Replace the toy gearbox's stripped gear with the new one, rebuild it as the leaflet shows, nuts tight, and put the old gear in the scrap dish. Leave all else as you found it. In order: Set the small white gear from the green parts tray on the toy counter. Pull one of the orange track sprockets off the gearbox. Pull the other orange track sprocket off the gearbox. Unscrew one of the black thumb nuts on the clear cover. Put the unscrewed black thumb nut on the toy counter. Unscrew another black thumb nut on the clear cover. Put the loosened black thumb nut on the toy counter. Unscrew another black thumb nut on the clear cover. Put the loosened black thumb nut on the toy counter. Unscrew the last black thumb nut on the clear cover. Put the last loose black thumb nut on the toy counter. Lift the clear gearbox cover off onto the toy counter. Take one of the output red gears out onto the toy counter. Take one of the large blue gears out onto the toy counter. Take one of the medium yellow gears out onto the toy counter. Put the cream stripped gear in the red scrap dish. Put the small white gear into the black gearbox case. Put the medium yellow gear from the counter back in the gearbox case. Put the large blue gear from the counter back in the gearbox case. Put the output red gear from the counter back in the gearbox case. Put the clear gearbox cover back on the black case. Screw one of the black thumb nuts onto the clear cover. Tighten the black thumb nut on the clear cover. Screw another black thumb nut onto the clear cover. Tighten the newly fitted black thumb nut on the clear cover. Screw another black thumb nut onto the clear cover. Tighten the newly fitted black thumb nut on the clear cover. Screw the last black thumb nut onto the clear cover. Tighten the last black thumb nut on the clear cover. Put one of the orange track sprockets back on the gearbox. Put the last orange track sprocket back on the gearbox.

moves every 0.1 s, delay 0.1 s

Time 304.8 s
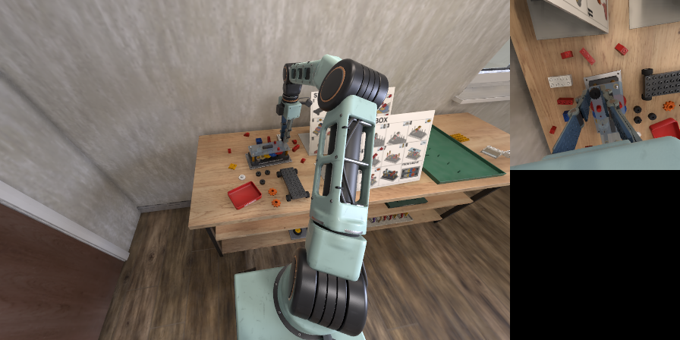C548 R534623418503600499540498408023e542535333 E492548

R499499500500453500500
R500499500501453500500
R500499500500455501500
R500499500500462500500
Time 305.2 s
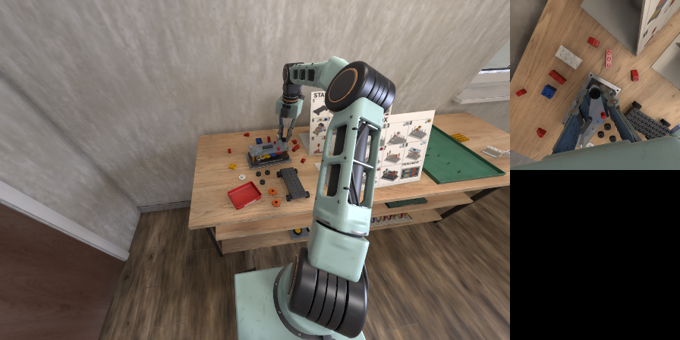C548 R533623419503600501591498458023e546536333 E492548

R500500499500469500500
R500500499500478500500
R500500499500486500500
R500501500500493500500
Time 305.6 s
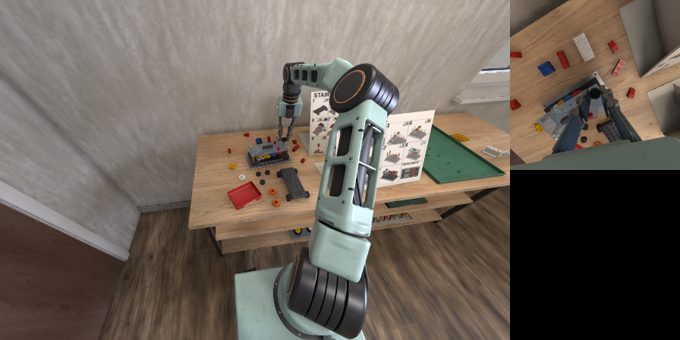C548 R533622419502600502600498498023e549537333 E492548

hold
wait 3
R500499500
R500498500
R500497500
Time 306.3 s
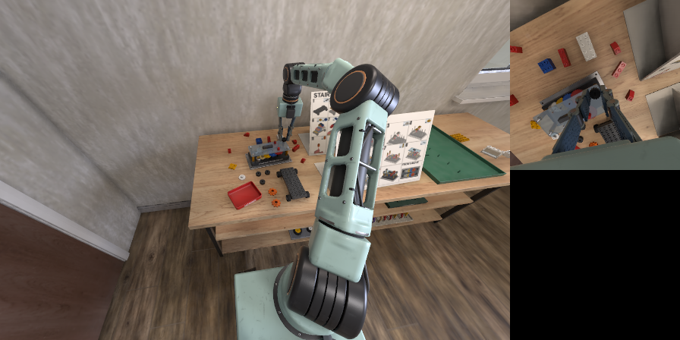C548 R533623419502600502600498502023e549538333 E492548

hold
hold
hold
R500499500
hold
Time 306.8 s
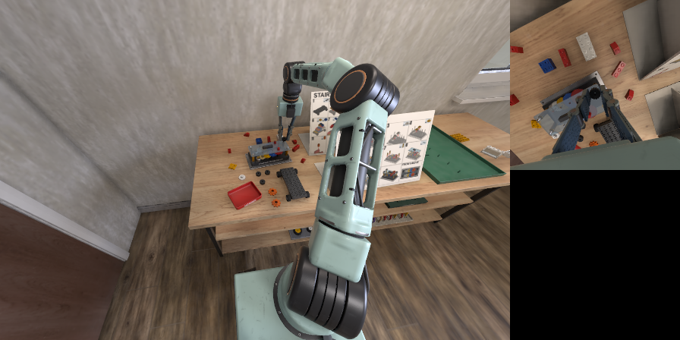C548 R533622419502600502600498502023e549537333 E492548

hold
hold
R500498500500502500500
R500495500500504500500
R499491500500507500500
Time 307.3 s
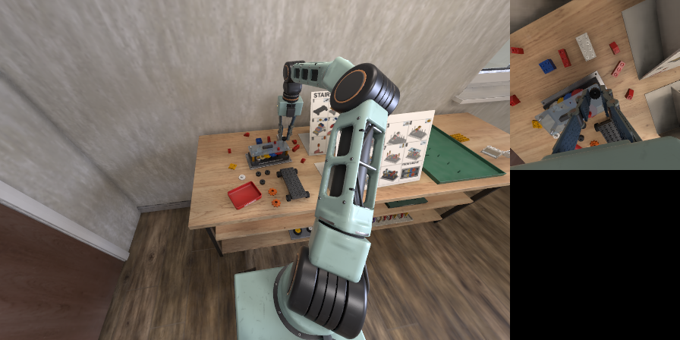C548 R533621419502600502600498500023e549537333 E492548

R499488500500510500500
R499491498500513500500
R498497496499516500500
R495500491499518500500
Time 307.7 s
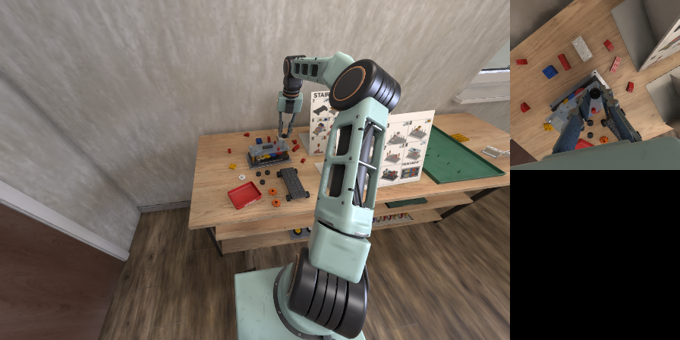C548 R533617418502600502599498483023e548535332 E492548

R492499486500518500500
R490499479500518500500e500482484
R488500475500518500500
R487500471500519500500
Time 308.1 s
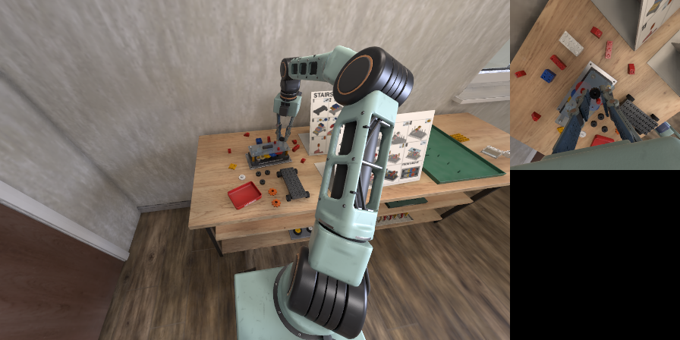C548 R529617411503600501590498457023e546530327 E492548

R486500469500519500500
R487500468499519501500
R488500468499518501500
R489500470499518500500
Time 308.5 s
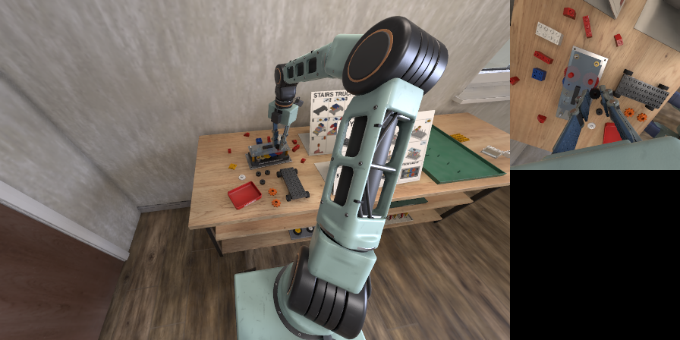C548 R523617397502600501573499432023e544520317 E492548

R491502471499519500500
R492506471499519500500
R493510469499518500500
R493514470500518500500
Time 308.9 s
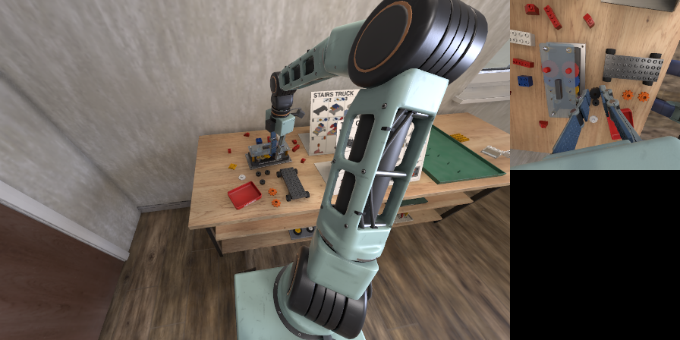C548 R519619383502600500551498414023e539512308 E492548

R494519471500518500500
R496526476499515500500
R498532482499511500500
R499530490
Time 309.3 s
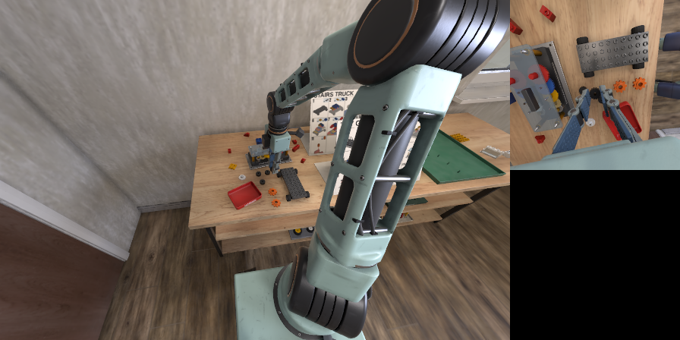C548 R517629371502600499528498404023e536509303 E492548

R499524496500502500500
R500516499
R500511499
R500506499
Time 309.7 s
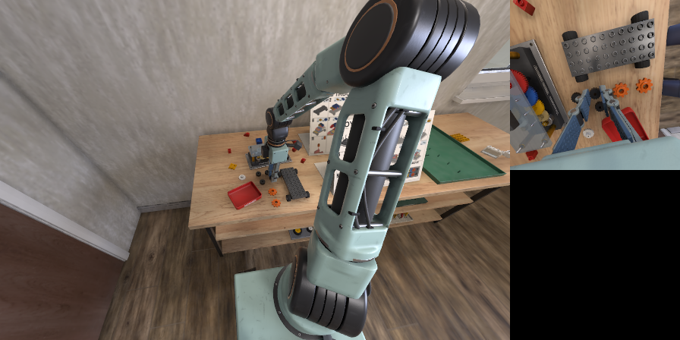C548 R517639369502600498525498403023e536512308 E492548

R501504500
R501503500
R500504500
R500504500
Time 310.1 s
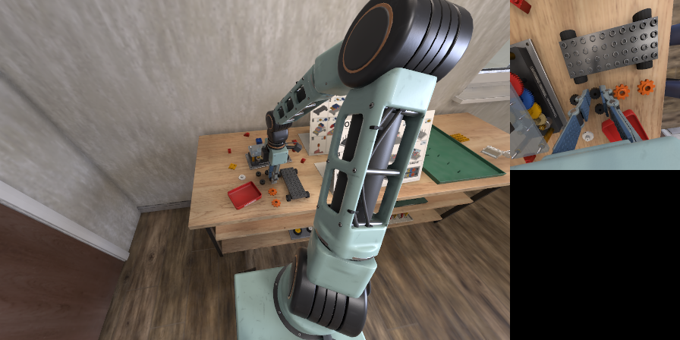C548 R517641369502600498525498403023e536512309 E492548

R500503500
hold
hold
hold
R500500500500500500514
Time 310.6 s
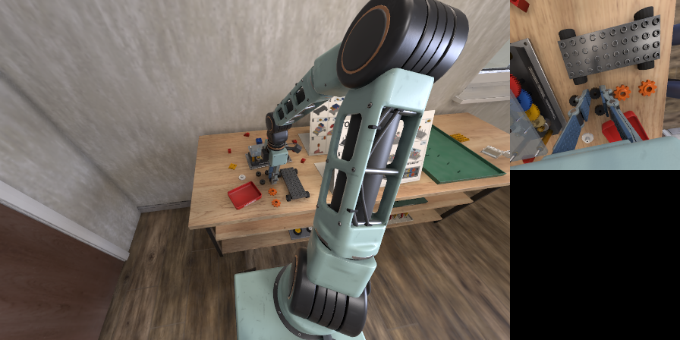C548 R517642369502600498525498403023e536513310 E492548

R500500500500500500509
hold
hold
hold
